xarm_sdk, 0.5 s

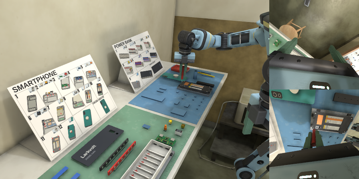R 456 -325 923, 0 -1 -100, -100 0 0, 11. L 290 389 1041, 0 0 -100, -25 97 0, 110. Base. Camera 530 855 1418, 15 -87 -46, -98 -17 0
right.set_servo_cartesian([456.0, -325.5, 922.8, 179.7, -0.4, -90.2])
right.set_gripper_position(88)
left.set_servo_cartesian([290.0, 389.5, 1040.8, 179.9, -0.2, -165.2])
left.set_gripper_position(850)
base.move(0.0, 0.0, 0.0)

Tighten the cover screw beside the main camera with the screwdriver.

right.set_servo_cartesian([459.0, -319.8, 917.4, 180.1, -0.2, -55.2])
right.set_gripper_position(29)
left.set_servo_cartesian([290.0, 389.2, 1040.8, 179.9, -0.2, -165.2])
base.move(0.0, -0.1, 0.0)
